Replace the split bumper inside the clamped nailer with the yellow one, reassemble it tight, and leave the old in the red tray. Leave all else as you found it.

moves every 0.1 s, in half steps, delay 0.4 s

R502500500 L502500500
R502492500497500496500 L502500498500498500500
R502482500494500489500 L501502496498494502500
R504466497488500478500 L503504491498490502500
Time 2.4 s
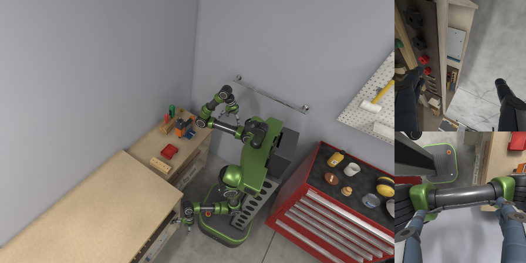C549 R580773515500600500411500546126t500425646i512574647m488574647e537797536 L503923374455588484581533452126t500575645i512426647m488426647e599878400

R506452497485500468500 L502506488497484505500
R511434494479500455500 L503508483497480505500
R519418491473500444500 L503506481495474507500
R524398488467500432500 L503504479493470509500
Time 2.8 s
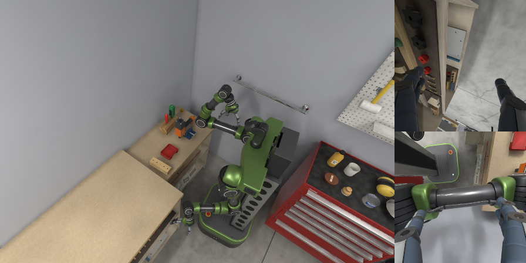C549 R580771515503600499411503546126t500425646i512574647m488574647e537797536 L503924373455588483582534453126t500575645i512426647m488426647e599878400

R528382485462500425500 L504502475494468511500
R530366485459500421500 L504502473494466513500
R528356485459500417500 L506500473492466513500
R518346489459500417500 L506500473492466513500
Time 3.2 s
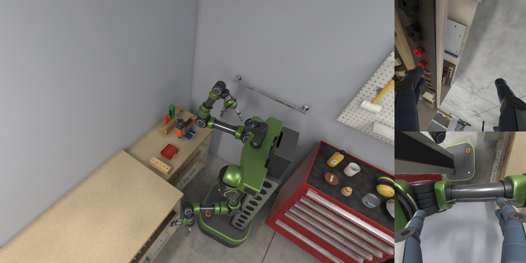C549 R582761514527595487415530544126t500425646i512574647m488574647e537797536 L504925371455586477586535462126t500575645i512426647m488426647e599878400

R507340495458500416500 L508498472492466513500
R492336503458500416500 L508496472492464513500
R478336512456500416500 L510496474492464513500
R459338521456500416500 L510494474490464514500
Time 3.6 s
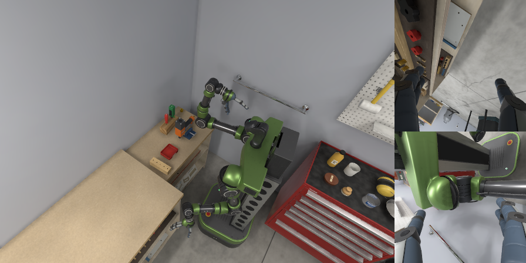C549 R587743511559575471433566535126t500425646i512574647m488574647e537798536 L504925367454582467589539475126t500575645i512426647m488426647e599878400

R444342529456500414500 L512494476490466514500
R427348538458500414500 L512494476490466514500
R412356544458500414500 L514494475490466514500
R397368553456500416500 L514494475490464514500
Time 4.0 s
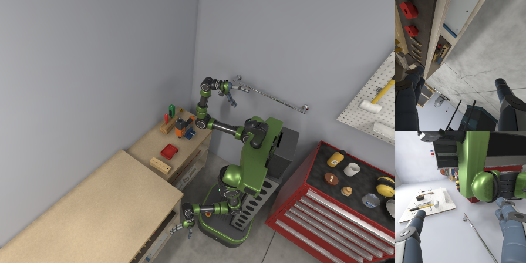C549 R587714511586529458475596514126t500425646i512574647m488574647e537800536 L505925362456577453589545492126t500575645i512426647m488426647e599878400

R383382557456502416500 L516494475490464516500
R370398561456504416500 L517494477492466515500
R358416565456506416500 L519494479492466513500
R347436569456508416500 L521492480490466514500
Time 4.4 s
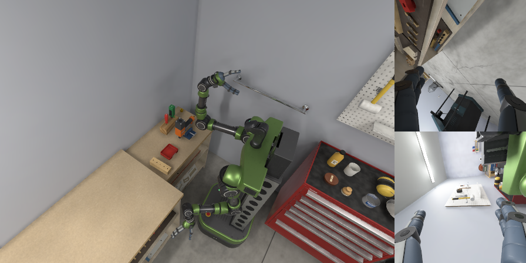C549 R575689517587478457520598491126t500425646i512574647m488574647e538803536 L507924358461571441585552505126t500575645i512426647m488426647e599878400

R337456570456512416500 L521492480490466514500
R331480571460514415500 L521492480490466514500
R325504570462518413500 L522492482490466514500
R330526565466518416500 L522492484490468514500
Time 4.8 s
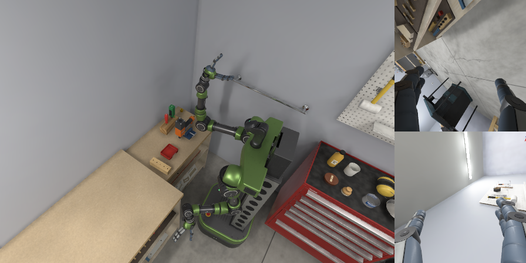C549 R554671527567434465559575470126t500425646i512574647m488574647e538806536 L510923354468565431579559518126t500575645i512426647m488426647e599878401

R341544558471518422500 L522494486490470512500
R360554547479516430500 L520494489492474511500
R382558537484514440500 L517496491493478509500
R409552527489512453500 L513496492495484507500
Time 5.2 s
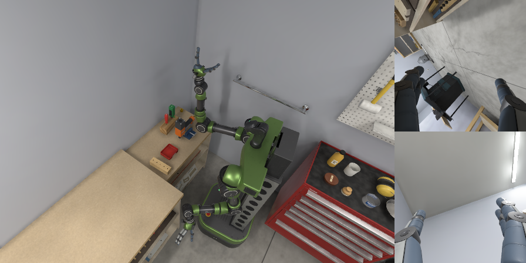C549 R527667539528406479581534452126t500425646i512574647m488574647e539810535 L513921351477559422570566529126t500575645i512426647m488426647e599878401

R434544521492508465500 L509496494497488505500
R457528513496506476500 L507496495499492504500
L504498497
hold
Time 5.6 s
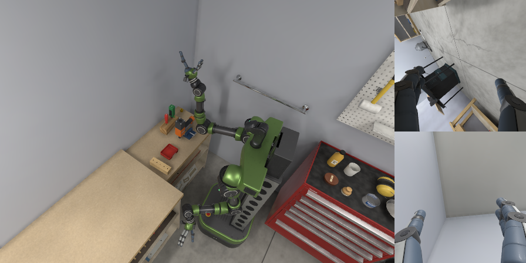C549 R505674546494401489583501444126t500425646i512574647m488574647e539814534 L516921349484554417562570534126t500575645i512426647m488426647e599878401

R500502500
hold
hold
R504498497
